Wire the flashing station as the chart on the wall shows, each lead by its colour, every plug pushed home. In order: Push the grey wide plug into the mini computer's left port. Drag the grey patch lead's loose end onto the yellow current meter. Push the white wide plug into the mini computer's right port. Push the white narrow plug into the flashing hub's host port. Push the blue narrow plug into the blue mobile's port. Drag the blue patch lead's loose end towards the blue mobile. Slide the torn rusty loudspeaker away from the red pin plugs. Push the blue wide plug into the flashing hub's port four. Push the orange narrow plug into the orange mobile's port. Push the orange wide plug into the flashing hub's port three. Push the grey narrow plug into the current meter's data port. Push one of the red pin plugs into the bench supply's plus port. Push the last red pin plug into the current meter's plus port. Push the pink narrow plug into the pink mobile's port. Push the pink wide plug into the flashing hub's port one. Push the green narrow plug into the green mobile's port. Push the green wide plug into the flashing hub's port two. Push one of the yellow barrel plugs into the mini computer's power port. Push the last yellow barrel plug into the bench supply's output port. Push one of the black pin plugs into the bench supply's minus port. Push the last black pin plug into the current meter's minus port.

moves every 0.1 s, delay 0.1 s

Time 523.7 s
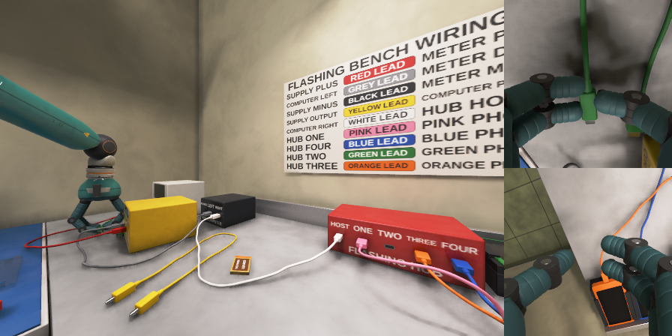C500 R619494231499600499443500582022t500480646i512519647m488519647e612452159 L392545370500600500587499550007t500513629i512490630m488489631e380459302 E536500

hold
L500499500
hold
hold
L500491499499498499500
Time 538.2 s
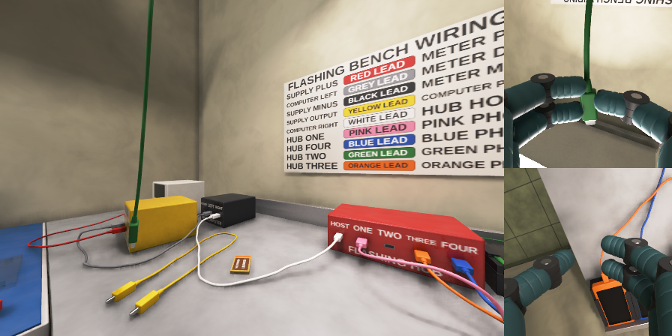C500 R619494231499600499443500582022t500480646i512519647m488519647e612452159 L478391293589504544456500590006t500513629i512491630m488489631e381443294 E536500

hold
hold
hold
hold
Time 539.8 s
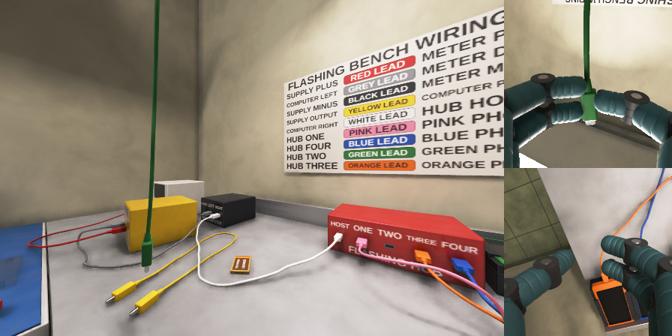C500 R619494231499600500443500582022t500480646i512519647m488519647e612452159 L478391293590504544456500590006t500513629i512491630m488489631e382443295 E536500

hold
hold
hold
hold
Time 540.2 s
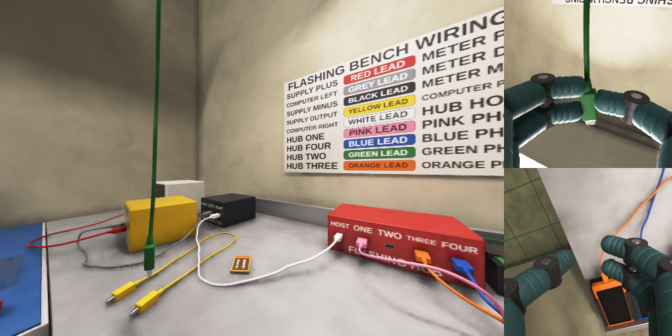C500 R619494231499600500443500582022t500480646i512519647m488519647e612452159 L478391293590504544456500590006t500513629i512491630m488489631e382443295 E536500

hold
hold
hold
hold
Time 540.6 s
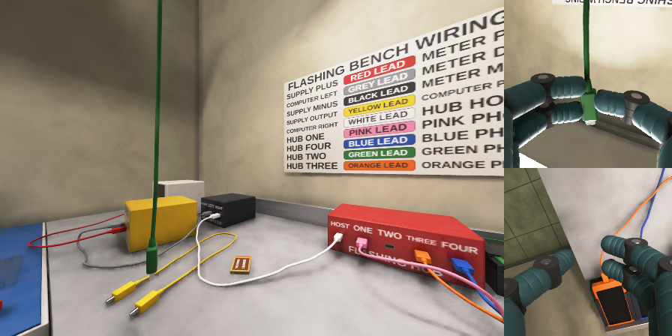C500 R619494231499600500443500582022t500480646i512519647m488519647e612452159 L478391293590504544456500590006t500513629i512491630m488489631e382443295 E536500

hold
hold
hold
hold
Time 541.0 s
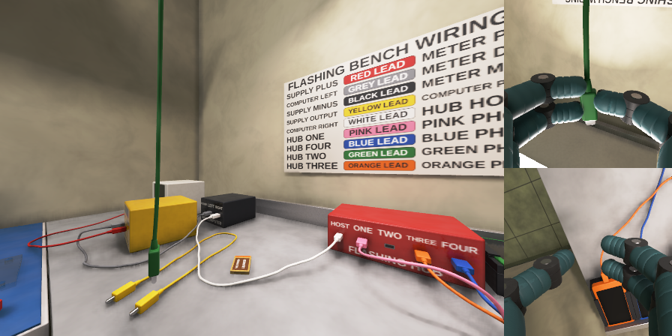C500 R619494231499600500443500582022t500480646i512519647m488519647e612452159 L478391293590504544456500590006t500513629i512491630m488489631e382443295 E536500

hold
hold
hold
hold
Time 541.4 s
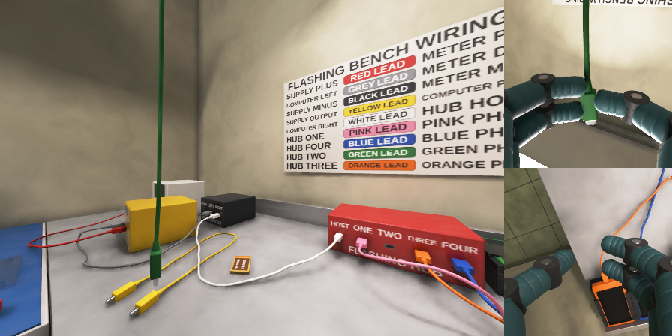C500 R619494231499600500443500582022t500480646i512519647m488519647e612452159 L478391293590504544456500590006t500513629i512491630m488489631e382443295 E536500

hold
hold
hold
hold
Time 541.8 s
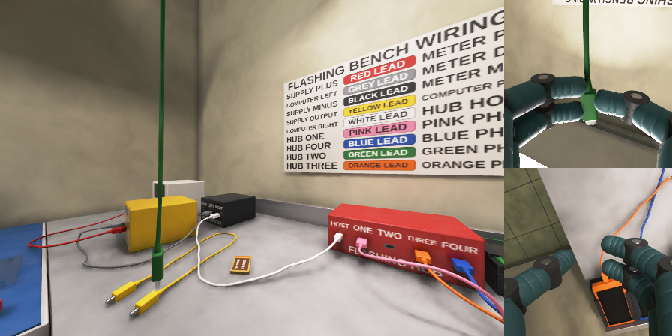C500 R619494231499600500443500582022t500480646i512519647m488519647e612452159 L478391293590504544456500590006t500513629i512491630m488489631e382443295 E536500

hold
hold
hold
hold
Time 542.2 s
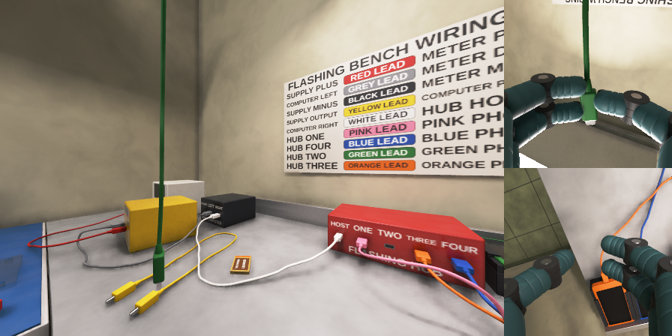C500 R619494231499600500443500582022t500480646i512519647m488519647e612452159 L478391293590504544456500590006t500513629i512491630m488489631e382443295 E536500

hold
hold
hold
hold
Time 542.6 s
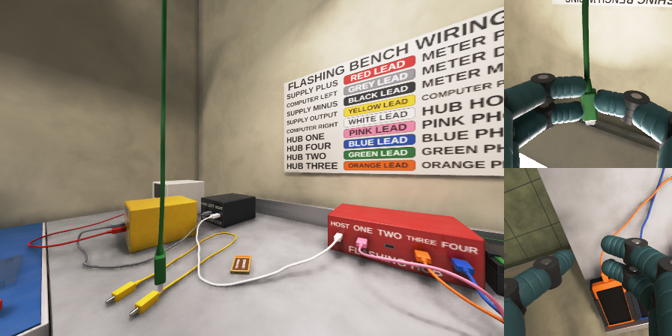C500 R619494231499600500443500582022t500480646i512519647m488519647e612452159 L478391293590504544456500590006t500513629i512491630m488489631e382443295 E536500

hold
hold
hold
hold
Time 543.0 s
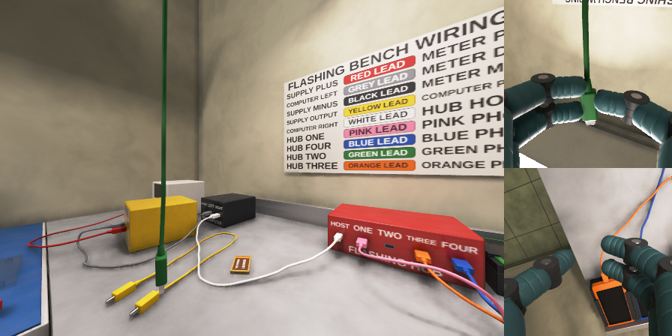C500 R619494231499600500443500582022t500480646i512519647m488519647e612452159 L478391293590504544456500590006t500513629i512491630m488489631e382443295 E536500

hold
hold
hold
hold
